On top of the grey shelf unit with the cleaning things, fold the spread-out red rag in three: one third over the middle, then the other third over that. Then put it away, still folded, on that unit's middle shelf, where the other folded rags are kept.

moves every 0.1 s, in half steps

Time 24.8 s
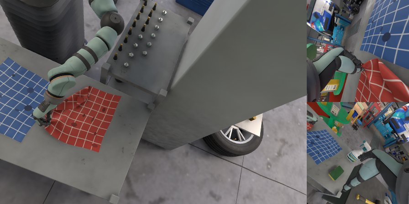C564 R386640390501600501465501406081t513490603i518589604m503590605e329586449 L458709303511595471573512568000t512467605i518457606m504463604e509664393

L534462488508488529500
L536470488507488532500
L540480488505488532500
L542490488504488530500
L544504487504488530500
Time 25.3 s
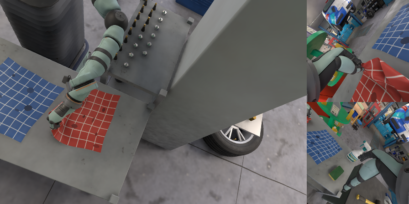C564 R386640390501600501465501406081t513490603i518589604m503590605e329586449 L468703299486596477559527576000t512466605i519457606m504462604e512665395

L545514484504490530500
L543522485503490527500
L542528488502490523500t501491498
L540534488501492521500t501489497i498508497
L535536492502494518500t501488496i498509497m500502499
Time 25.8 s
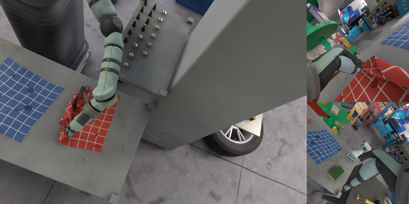C564 R386640390501600501465501406081t513490603i518589604m503590605e329586449 L480710294464591478544537582000t512466605i519457606m504462604e507673394

L518522498501496510500t501487495i498510496
Lt502486495i498511496m500503499
Lt502487495i498510496m500502499
Lt501491497i499508497m500501500
Li499507498
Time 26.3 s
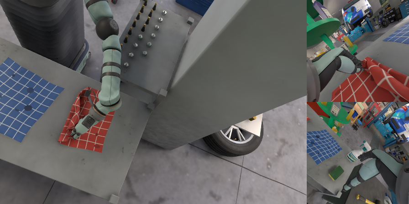C564 R386640391501600500465501406081t513490603i518589604m503590605e329586449 L483713293460589478541539583000t512467605i519458606m504463605e505675393

L499496503
Lt501491497
hold
L499496503500496500500
L502496493499486496500
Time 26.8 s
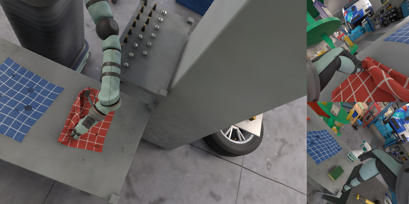C564 R386640390501600501465501406081t513490603i518589604m503590605e329586449 L483714293461589477539538584000t512467605i518458605m504463605e505675393

L507498483500474494500
L509498478500468494500
L507498478500470494500
L502496489499482496500t501490497
L499494498
